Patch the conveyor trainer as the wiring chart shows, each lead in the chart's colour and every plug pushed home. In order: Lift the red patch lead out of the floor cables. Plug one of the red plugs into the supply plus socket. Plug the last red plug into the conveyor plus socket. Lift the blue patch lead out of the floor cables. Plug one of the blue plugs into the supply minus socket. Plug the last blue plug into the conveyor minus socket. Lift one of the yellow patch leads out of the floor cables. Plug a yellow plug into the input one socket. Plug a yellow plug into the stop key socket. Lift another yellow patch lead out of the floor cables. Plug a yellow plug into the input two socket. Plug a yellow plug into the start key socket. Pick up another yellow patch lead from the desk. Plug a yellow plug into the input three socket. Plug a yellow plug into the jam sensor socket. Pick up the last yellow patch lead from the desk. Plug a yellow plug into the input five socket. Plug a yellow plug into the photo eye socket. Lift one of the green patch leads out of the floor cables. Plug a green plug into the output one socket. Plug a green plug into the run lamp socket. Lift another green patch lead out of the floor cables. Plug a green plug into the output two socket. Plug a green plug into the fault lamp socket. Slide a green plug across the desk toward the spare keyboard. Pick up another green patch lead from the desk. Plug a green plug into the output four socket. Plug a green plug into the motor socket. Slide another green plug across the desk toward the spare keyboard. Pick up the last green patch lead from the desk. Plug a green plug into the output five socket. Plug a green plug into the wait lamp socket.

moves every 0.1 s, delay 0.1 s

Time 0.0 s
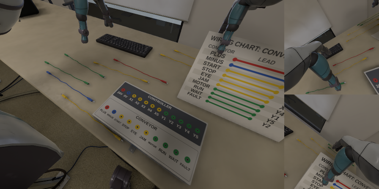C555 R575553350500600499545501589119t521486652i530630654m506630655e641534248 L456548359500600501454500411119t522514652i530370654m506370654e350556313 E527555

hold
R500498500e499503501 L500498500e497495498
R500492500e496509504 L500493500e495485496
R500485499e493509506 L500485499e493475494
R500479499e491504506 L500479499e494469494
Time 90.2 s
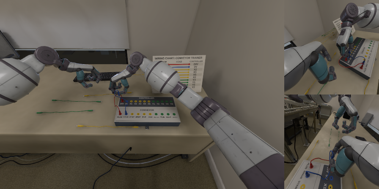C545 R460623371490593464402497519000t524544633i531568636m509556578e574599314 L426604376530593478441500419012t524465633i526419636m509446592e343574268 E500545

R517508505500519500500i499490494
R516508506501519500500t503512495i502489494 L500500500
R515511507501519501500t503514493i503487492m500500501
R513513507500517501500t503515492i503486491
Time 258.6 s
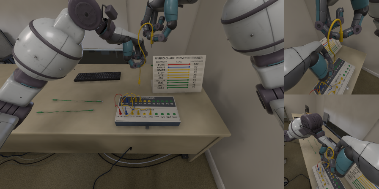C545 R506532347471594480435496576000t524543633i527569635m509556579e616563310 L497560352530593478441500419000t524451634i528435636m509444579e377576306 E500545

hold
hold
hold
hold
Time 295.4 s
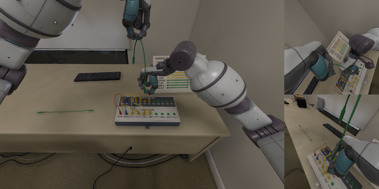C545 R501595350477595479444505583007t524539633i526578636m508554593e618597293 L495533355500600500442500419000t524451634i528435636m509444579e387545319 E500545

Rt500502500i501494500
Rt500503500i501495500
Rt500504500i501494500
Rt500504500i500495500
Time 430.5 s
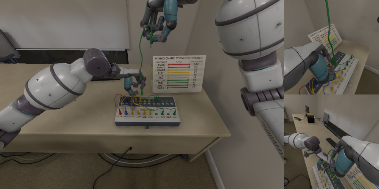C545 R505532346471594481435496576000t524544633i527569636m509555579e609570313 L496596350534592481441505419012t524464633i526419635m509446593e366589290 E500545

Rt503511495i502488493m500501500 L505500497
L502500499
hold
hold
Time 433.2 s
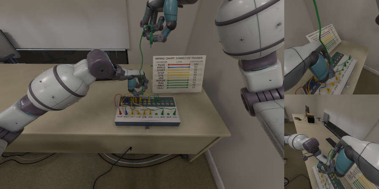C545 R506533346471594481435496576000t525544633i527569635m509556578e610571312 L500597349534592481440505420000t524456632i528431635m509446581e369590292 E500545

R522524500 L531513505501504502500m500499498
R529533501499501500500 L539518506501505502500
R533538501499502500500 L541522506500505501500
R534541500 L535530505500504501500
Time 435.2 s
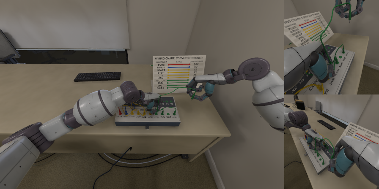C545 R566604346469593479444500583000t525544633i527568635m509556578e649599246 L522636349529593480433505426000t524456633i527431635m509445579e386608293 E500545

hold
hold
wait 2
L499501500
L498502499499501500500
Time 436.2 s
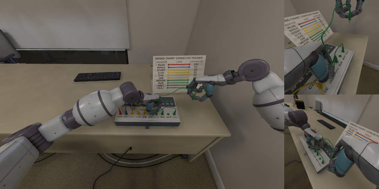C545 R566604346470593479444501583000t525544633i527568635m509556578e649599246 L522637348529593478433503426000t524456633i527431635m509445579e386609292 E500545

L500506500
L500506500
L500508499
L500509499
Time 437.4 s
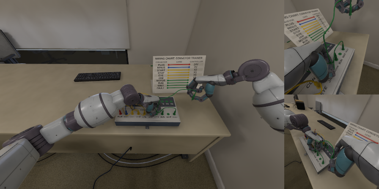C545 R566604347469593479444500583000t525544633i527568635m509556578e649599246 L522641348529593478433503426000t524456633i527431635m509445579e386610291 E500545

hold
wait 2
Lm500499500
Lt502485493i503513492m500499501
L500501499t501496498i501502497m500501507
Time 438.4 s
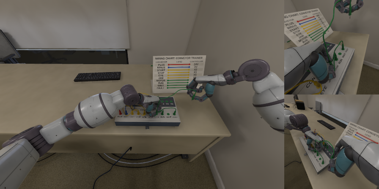C545 R566604347469593479444500583000t525544633i527568635m509556578e649599246 L522641348529593478433503426010t524463633i526419635m509446591e386611291 E500545

Li500499500
Li500501500
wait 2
L499499500t499500500
L499497501t499499500
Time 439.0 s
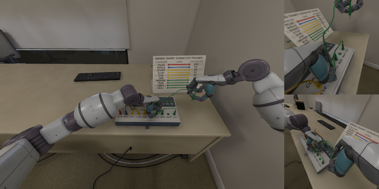C545 R566604347469593479444500583000t525544633i527568635m509556578e649599246 L522641348529593478433503426015t524467633i526418635m509446593e386611291 E500545

L497492502
L495488504t500498500
L491481506
L488476508
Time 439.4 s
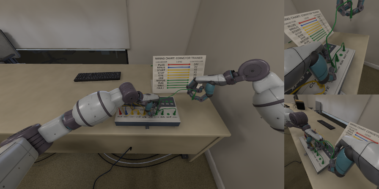C545 R566604347469593479444500583000t525544633i527568635m509556578e649599246 L520636349529593478433503426013t524466633i526419635m509446593e385608292 E500545

L487467510
L487460511
R499500502 L488454510e493475513
R498500506 L489451509
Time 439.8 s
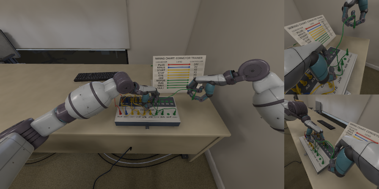C545 R566604347469593479444500583000t525544633i527568635m509556578e649599246 L514621354529593478433504426013t524465633i526419635m509446593e381600296 E500545

R495499516500499500500 L487454513499499500500
R491499526 L484464519498498501500
R485497538501498500500 L479477529498496501500
R480497545502498500500 L474489536498495500500
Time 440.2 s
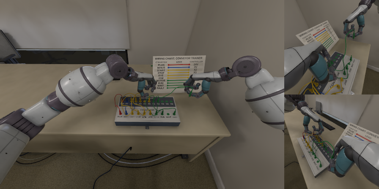C545 R563604357469593479443500582000t525544633i527568635m509556578e643601257 L508605361529593478435502424013t524465633i526419635m509446593e380592300 E500545

R475495546502497500500 L473497536498495500500
R471492541502496500500 L476499531499495500500
R468491531503496500500 L484500521499496501500
R467494519503496500500 L491500511
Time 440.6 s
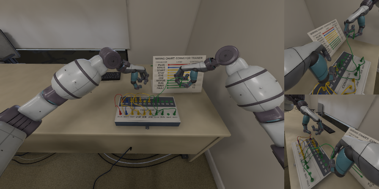C545 R551601374470593479438498578000t525544633i527568635m509556578e631602275 L499604374530593477440500420013t524465633i526419635m509446593e379590300 E500545

R472506509503497500500 L497500504
R481520502502498500500
R489536499501499500500
R496547499
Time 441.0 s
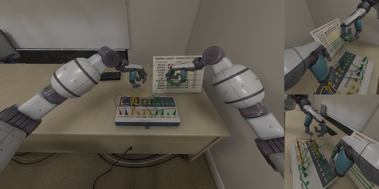C545 R542608376471594480435496576000t525544633i527568635m509556578e625606278 L498604375530593477441499419013t524465633i526419635m509446593e379589301 E500545

R500553500
R501551500
R500543500
R500534499
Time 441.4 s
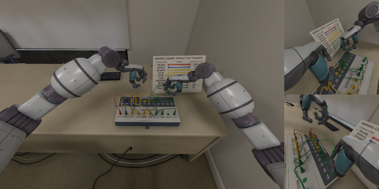C545 R542627376471594480435496576000t525544633i527568635m509556578e624612273 L498605375530593478441499419013t524465633i526419635m509446593e378589301 E500545

R500523500
R500514500
R500506500
R500502500
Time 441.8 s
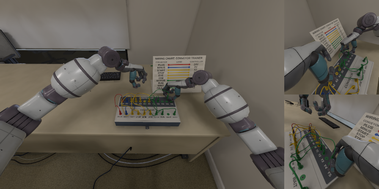C545 R542636376471593480435496576000t525544633i527568635m509556578e623616270 L498604375530593478441499419013t524465633i526419635m509446593e378589301 E500545

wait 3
R500500500
R500502500
R500504499
R500504499
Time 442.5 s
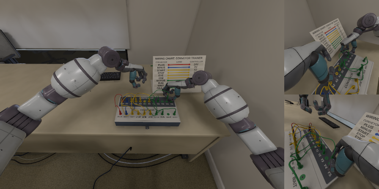C545 R542636376471594480435496576000t525544633i527568635m509556578e623616270 L498605375530593478441499419013t524465633i526419635m509446593e378589301 E500545

R501504500
R501505500499500500500
R500506500
R500506500
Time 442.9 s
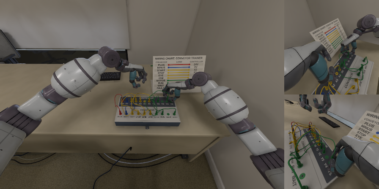C545 R542638376471593480435496576000t525544633i527568635m509556578e623617269 L498605375530593478441499419013t524465633i526419635m509446593e378589301 E500545

R500506500
R500506500
R500507500
R500509500
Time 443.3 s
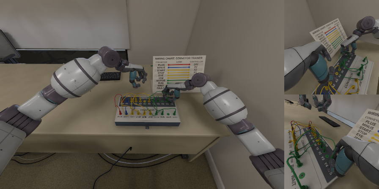C545 R542640376471593480435496576000t525544633i527568635m509556578e622617269 L498604375530593478441500419013t524465633i526419635m509446593e378589301 E500545

R500510500
R500509500
R500511499
R500512499
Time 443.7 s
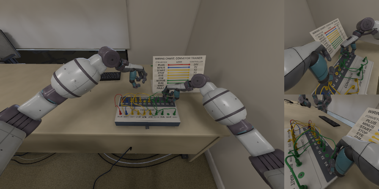C545 R542642376471593480436496576000t525543633i527568635m509556578e622618269 L498604375530593478441500419013t524465633i526419635m509446593e378589301 E500545

R500514499
R499513499
R500514499t501519491i503483491
R500501500
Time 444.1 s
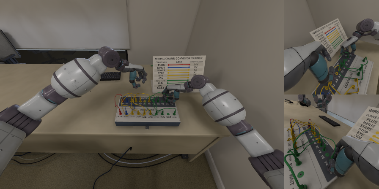C545 R542643377470593480436496576000t525543633i527568634m509556578e622618269 L498604375530593478441500419013t524465633i526419635m509446593e379590301 E500545

hold
Ri503482489
hold
hold
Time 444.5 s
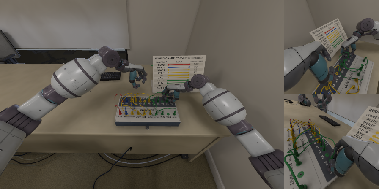C545 R542643376471593480435497576000t524544633i528568636m509556578e622618268 L498604375530593478441499419013t524465633i526419635m509446593e378589301 E500545

hold
R500501501
hold
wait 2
Rt502512495i502489494 L496497501501500501500
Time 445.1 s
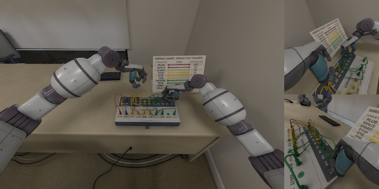C545 R542643376471593479435497576000t524543633i527568636m509556578e622618269 L498604375530593478441499419013t524465633i526419635m509446593e378589301 E500545

Rt500502499i500498499 L491492502501499502500
Rt500499500i500501500 L483483504503498504500
R500501500 L476475505504498506500
R501500500t500499500i500501500 L468468506505497508500
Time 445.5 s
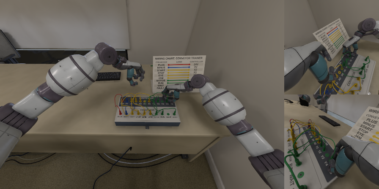C545 R542643376471593480435496576001t524542634i527569636m509556578e622618268 L491598377525595482443500418013t524465633i526419635m509446593e375585301 E500545

R502498500t500499500i500501500 L463464507506496510500
R505493502t500496500i500504500 L461462507506497510500
R508488505t500493500i499510499m500499506 L461461506506497510500
R513483508t500492501i498512499m500500507 L462462507506497510500
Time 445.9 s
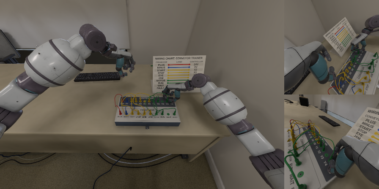C545 R544641377471593479435497576005t524539634i527572636m509556579e622617269 L477585380515598491446500416013t524465633i526419635m509446593e370576300 E500545

R515479511t500496500i499507500m500500507 L465465507505496510500e487471499
R517472512t500500499m500500507 L471471506504497508500
R516466511m500499506 L478478504503498506500
R513456509t500501500m500499505 L486487502502499504500
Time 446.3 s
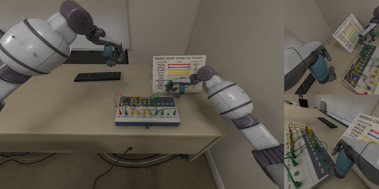C545 R551629381471593480435496576013t524535633i526582636m509555590e625611274 L462571383502600499451500413013t524465633i526419635m509446593e363564299 E500545

R510449507 L493494501
R507445505501501498500
R505444502502503496500m500500501
R502444499504506492500 L500500500
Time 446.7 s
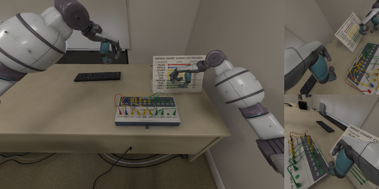C545 R554607384473594482437497577012t524535633i526582636m509554592e627602280 L460569383500600500451500413013t524465633i526419635m509446593e363563299 E500545

R500444497506508490500
R498444495507509488500
R497446495507509487500
R497451495506509487500
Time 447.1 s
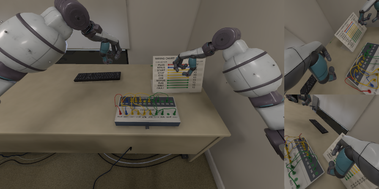C545 R555587383485599492445499584012t524535634i526582636m509554593e630594284 L460569383500600500451500413013t524465633i526419635m509446593e363563299 E500545

R498459496506508489500
R499471497504506492500
R499482498502503495500
R499492499501501498500
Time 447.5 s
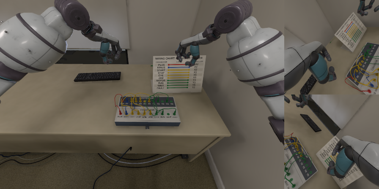C545 R555571382499600499454500589012t524535634i526582636m509554593e631584291 L460569383500600500451500413013t524465633i526419635m509446593e363563299 E500545

hold
hold
hold
B506499500
B517496500
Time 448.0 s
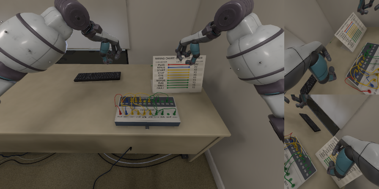C545 R554570381500600500455500589012t524535634i526582636m509554593e630583292 L460569383500600500451500413013t524465633i526419635m509446593e363563299 E500545

B529493500
B541490500
B550487500
B558486500
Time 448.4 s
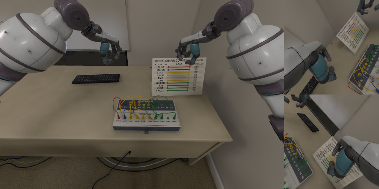C545 R554570382500600501455499589012t524535634i526582636m509554593e630583292 L460569383500600500451500413013t524465633i526419635m509446593e363563300 E500545

B563485500
R500500501 B565484500
B565484500
B563484500
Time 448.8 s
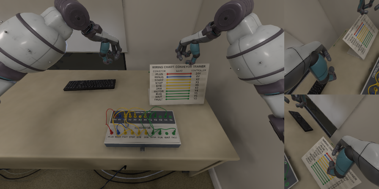C545 R554570381500600500455500589012t524535634i526582636m509554593e631583295 L460569383500600500451500413013t524465633i526419635m509446593e364563302 E500545

B559486500
B552487500
B543490500
B532492500
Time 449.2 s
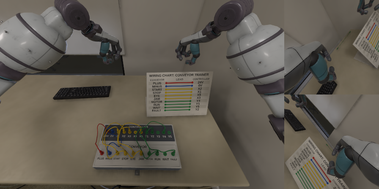C545 R554571381500600500455500589012t524535634i526582636m509554593e630582291 L460569383500600499451499413013t524465633i526419635m509446593e363563298 E500545

L499498497501500500500 B520495500
B508498500
hold
hold
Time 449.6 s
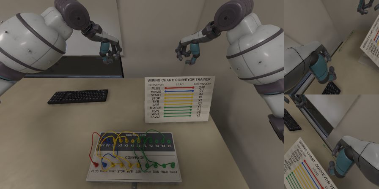C545 R554571381500600500454500589012t524535634i526582636m509554593e630582291 L460569383500600500451500413013t524465633i526419635m509446593e363563298 E500545

L502502502500499499500 B501500500
L507509510499498499500
L513518520499497498500
L517523527499495497500
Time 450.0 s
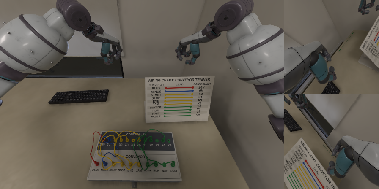C545 R554570381500600500454500589012t524535634i526582636m509554593e630583292 L462571386501600499453500412013t524465633i526419635m509446593e366565301 E500545

L522527530499494496500
L525529534500493495500
L527533537500492495500
L527534539500492495500
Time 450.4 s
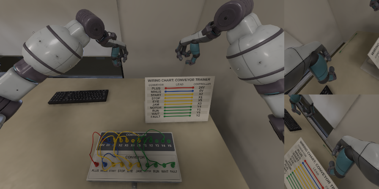C545 R554570382500600500454500589012t524535634i526582636m509554593e630583292 L470580397507600498459501409013t524465633i526419635m509446593e374570306 E500545

L527534539500492495500e530514515
L526534538500492495500
L526533537500492495500
L527534537500492495500
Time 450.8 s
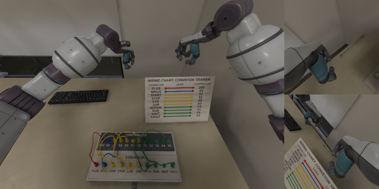C545 R554570382500600500455500589012t524535634i526582636m509554593e630583291 L481594413515599497470501405013t524465633i526419635m509446593e387576312 E500545

L527533538500492495500
L527534538500492495500
L527534537500492495500
L527534536501492495500e540507512
